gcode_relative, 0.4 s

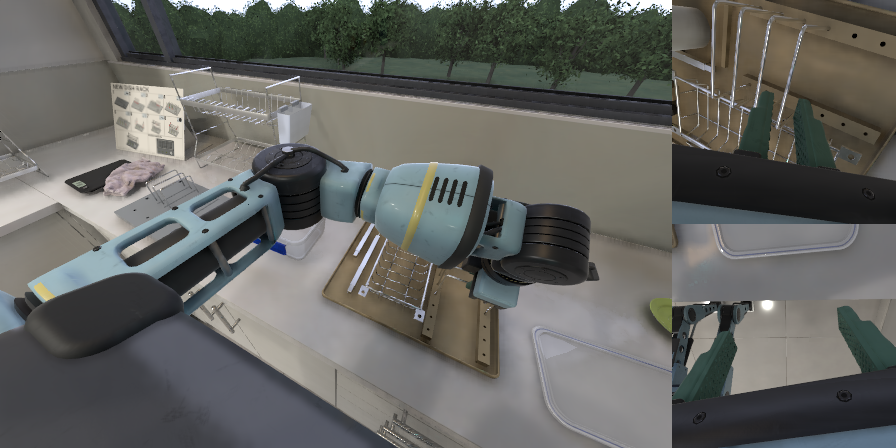R 353 -381 1108, 0 0 -100, 20 -98 0, 90. L 512 -96 974, 42 -1 -91, -91 1 -42, 20. Base. Head 26 43. Camera 173 37 1349, 65 33 -68, 45 -90 0

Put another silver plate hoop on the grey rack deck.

T2 G91 G1 X10.8 Y0.7 Z-26.9
